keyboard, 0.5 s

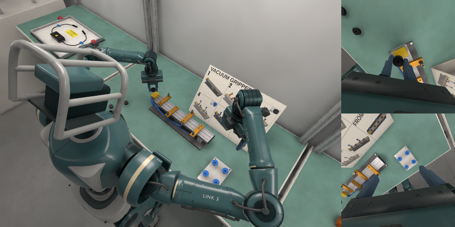R 241 647 387, 0 100 0, 33 0 -94, 110. L -95 785 768, 0 100 0, 99 0 11, 27. Base. Camera 923, 0 80 60, 100 0 0

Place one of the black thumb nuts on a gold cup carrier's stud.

L> d47 f19 s32 q8 x27
